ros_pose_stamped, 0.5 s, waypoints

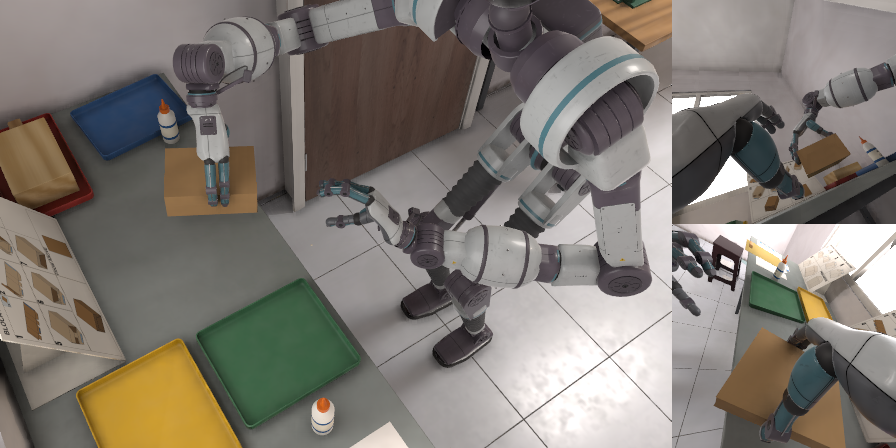R 645 -241 903, 1 -4 -100, 38 92 -3, 119, tips 22 -24 146, 30 134 151, 5 132 153. L 453 -72 863, 79 -59 -14, -12 8 -99, 106, tips 22 5 153, 30 -121 155, 5 -121 154. Base. Camera 915 701 2030, -31 -50 -81, -87 49 3
right_pose: {position: {x: 0.6446, y: -0.2412, z: 0.9033}, orientation: {x: 0.196, y: 0.980, z: -0.017, w: 0.008}}
right_gripper: {position: 0.1190}
right_thumb: {thumb_x: 0.0217, thumb_y: -0.0244, thumb_z: 0.1458}
right_index: {index_x: 0.0302, index_y: 0.1336, index_z: 0.1514}
right_middle: {middle_x: 0.0054, middle_y: 0.1322, middle_z: 0.1531}
left_pose: {position: {x: 0.4528, y: -0.0719, z: 0.8633}, orientation: {x: -0.341, y: 0.675, z: -0.585, w: 0.292}}
left_gripper: {position: 0.1057}
left_thumb: {thumb_x: 0.0217, thumb_y: 0.0049, thumb_z: 0.1534}
left_index: {index_x: 0.0299, index_y: -0.1211, index_z: 0.1545}
left_middle: {middle_x: 0.0055, middle_y: -0.1212, middle_z: 0.1543}
base: {forward: 0.0000, left: 0.0000, turn_left: 0.000}

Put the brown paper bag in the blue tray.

right_pose: {position: {x: 0.7399, y: -0.3050, z: 0.9340}, orientation: {x: 0.481, y: 0.876, z: -0.006, w: 0.013}}
right_thumb: {thumb_x: 0.0197, thumb_y: -0.0184, thumb_z: 0.1468}
right_index: {index_x: 0.0299, index_y: 0.1226, index_z: 0.1545}
right_middle: {middle_x: 0.0057, middle_y: 0.1283, middle_z: 0.1536}
left_pose: {position: {x: 0.4532, y: -0.0718, z: 0.8632}, orientation: {x: -0.342, y: 0.675, z: -0.585, w: 0.292}}
left_gripper: {position: 0.1054}
left_thumb: {thumb_x: 0.0218, thumb_y: 0.0048, thumb_z: 0.1535}
left_index: {index_x: 0.0298, index_y: -0.1215, index_z: 0.1544}
left_middle: {middle_x: 0.0057, middle_y: -0.1219, middle_z: 0.1543}
base: {forward: -0.0001, left: 0.0000, turn_left: 0.000}
